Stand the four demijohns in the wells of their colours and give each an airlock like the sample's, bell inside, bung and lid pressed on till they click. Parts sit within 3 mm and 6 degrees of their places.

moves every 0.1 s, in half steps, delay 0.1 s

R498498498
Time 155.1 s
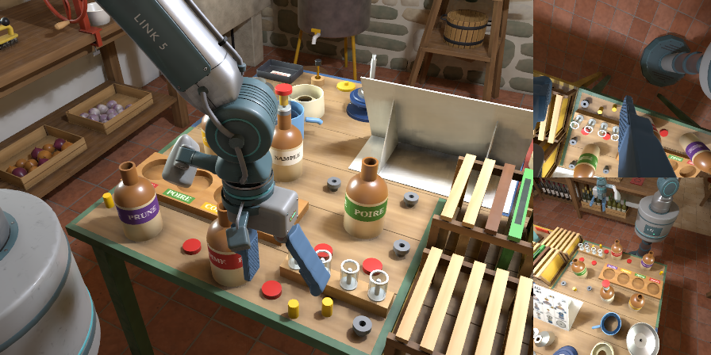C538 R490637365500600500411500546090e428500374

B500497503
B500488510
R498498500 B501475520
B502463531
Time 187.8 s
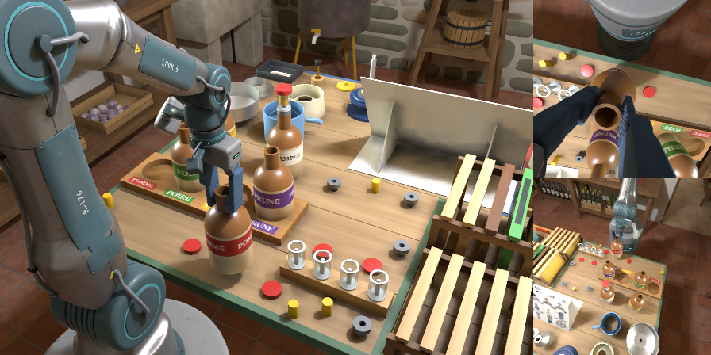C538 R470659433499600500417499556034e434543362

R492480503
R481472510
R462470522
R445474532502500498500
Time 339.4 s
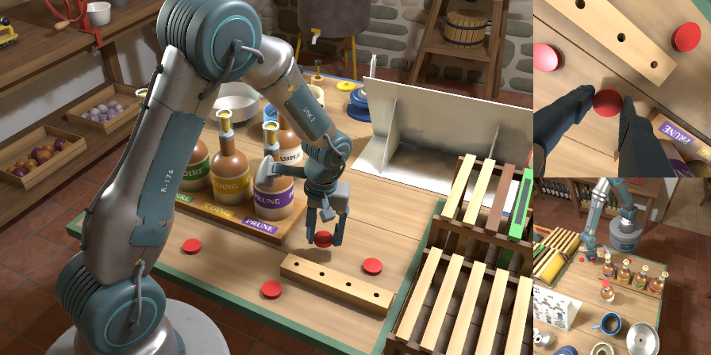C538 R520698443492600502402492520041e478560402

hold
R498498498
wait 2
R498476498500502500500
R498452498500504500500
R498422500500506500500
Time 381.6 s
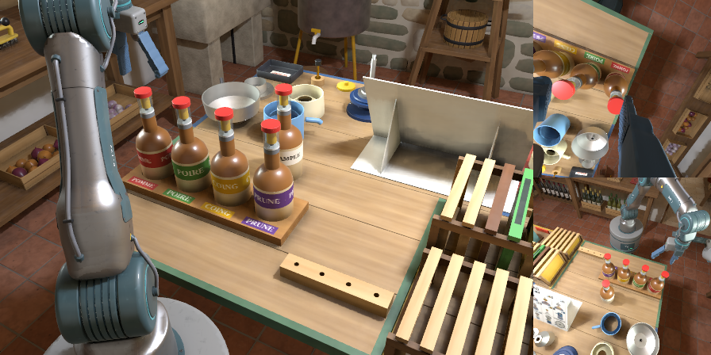C538 R416624511493600504411492545090e430557416

R507494455
R504496477
R501496492
hold
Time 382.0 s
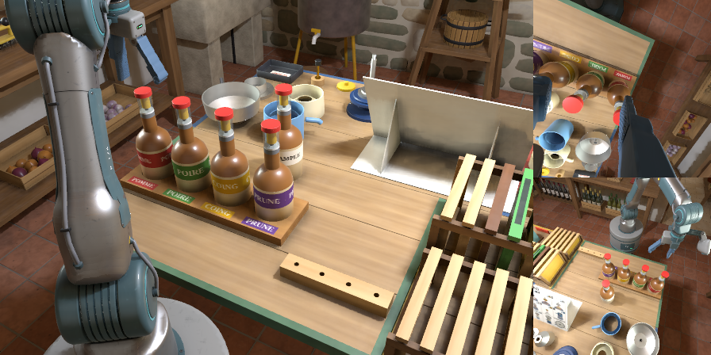C538 R417623504493600504411492545090e431552406

hold
R500498496
hold
hold
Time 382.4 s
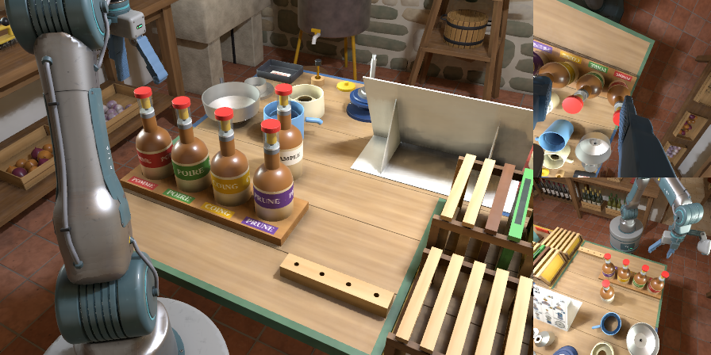C538 R417623503493600503411492545090e431552407

hold
hold
hold
hold
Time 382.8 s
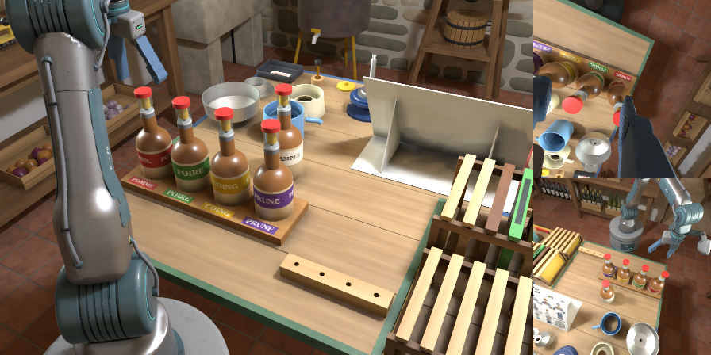C538 R417623503493600503411492545090e431552407

hold
hold
hold
hold
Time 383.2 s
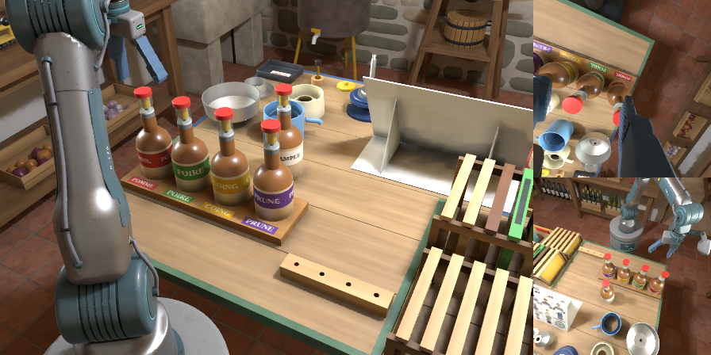C538 R417623503493600503411492545090e431552407

done
